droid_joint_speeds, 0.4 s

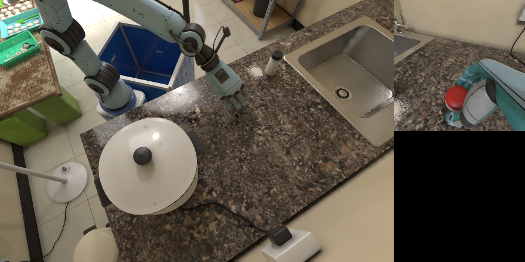R joints -89 -8 22 101 -24 21 72, 258 649 57, -33 33 -88, 71 71 0, 68, tips 18 14 148, 25 99 149, 5 99 149, -14 99 145, -33 101 130. Camera 713 623 649, -39 -13 -91, -26 96 -3

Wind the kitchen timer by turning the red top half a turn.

[-0.01, 0.01, 0.00, -0.01, -0.01, 0.00, 0.02, 0.51, 0.002, -0.006, 0.001, 0.000, -0.026, 0.000, 0.000, -0.023, -0.001, 0.000, -0.024, 0.000, 0.000, -0.033, 0.000]
